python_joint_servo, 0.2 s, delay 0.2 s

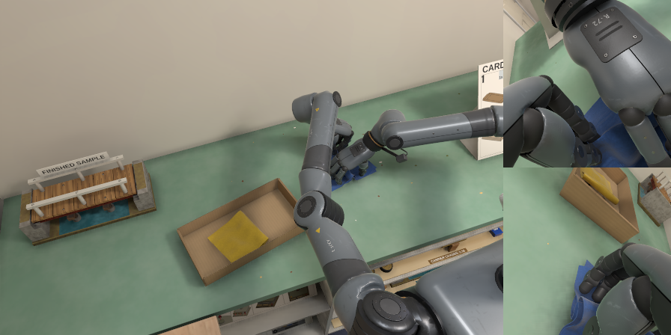R joints 81 58 -87 103 107 -37 -35, 575 -47 17, 11 1 -99, 11 99 2, 62, tips 16 -1 125, 26 77 124, 6 79 124, -16 80 121. L joints 74 10 -38 42 85 -82 -60, 658 -58 52, -4 0 -100, 11 99 0, 0, tips 16 -35 125, 24 -50 125, 6 -52 126, -13 -48 121. Torso joints 611. Camera -50 464 1027, 60 -19 -77, -38 -92 -7
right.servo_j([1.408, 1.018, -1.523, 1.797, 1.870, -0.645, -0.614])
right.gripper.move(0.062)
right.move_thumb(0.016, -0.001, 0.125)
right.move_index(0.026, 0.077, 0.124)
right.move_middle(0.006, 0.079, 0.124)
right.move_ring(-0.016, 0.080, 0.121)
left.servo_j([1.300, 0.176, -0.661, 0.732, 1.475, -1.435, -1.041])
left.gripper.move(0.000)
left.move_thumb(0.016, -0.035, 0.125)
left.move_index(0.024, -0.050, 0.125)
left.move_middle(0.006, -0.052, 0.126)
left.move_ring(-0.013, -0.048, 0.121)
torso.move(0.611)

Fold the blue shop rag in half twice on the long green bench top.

right.servo_j([1.404, 1.015, -1.524, 1.794, 1.872, -0.643, -0.619])
right.gripper.move(0.061)
right.move_thumb(0.017, -0.001, 0.125)
right.move_index(0.026, 0.078, 0.125)
right.move_middle(0.006, 0.076, 0.125)
right.move_ring(-0.014, 0.074, 0.121)
left.servo_j([1.304, 0.172, -0.661, 0.722, 1.476, -1.435, -1.045])
left.move_thumb(0.019, -0.056, 0.118)
left.move_index(0.023, -0.039, 0.121)
left.move_middle(0.006, -0.044, 0.122)
